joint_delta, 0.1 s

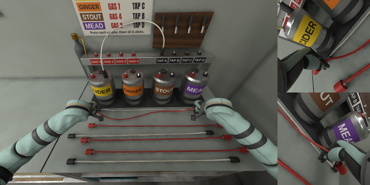R joints 30 53 -16 120 58 -105 72, 532 -327 51, 3 -18 -98, 100 -6 4, 0, tips 11 49 101, 18 36 103, 3 38 105. L joints 39 49 -29 122 58 -114 88, 529 230 56, 3 18 -98, -100 -7 -4, 0, tips 11 -42 104, 17 -35 103, 3 -40 105. Torso joints 174. Base. Head 0 32. Camera 215 -20 532, 70 1 -71, 0 -100 -2

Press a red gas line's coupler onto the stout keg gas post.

R502504484491492502473501t507528480i496478486m502487491 L504505485487497508469500t508464476i497520487m502513491 B500500500
